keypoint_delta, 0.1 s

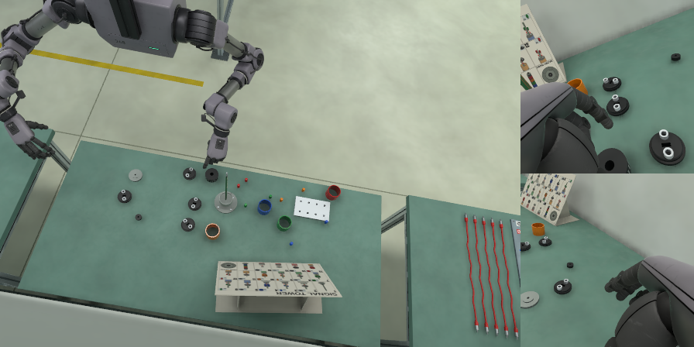R -679 1215 645, 40 91 15, 36 0 -93, 96, tips 15 -12 123, 26 105 124, 5 106 125, -16 106 122, -40 102 103. L -88 1332 658, -27 96 1, 5 1 100, 48, tips 15 -3 124, 24 -89 126, 5 -43 74, -11 -40 66, -27 -38 59. Base. Camera 1452, 9 91 41, 99 -10 0

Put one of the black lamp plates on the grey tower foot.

R499500500t500500500i500500500m500500500r500500500l500500500 L499510479486498485508498495t500499500i500501500m500500500r500500500l500500500
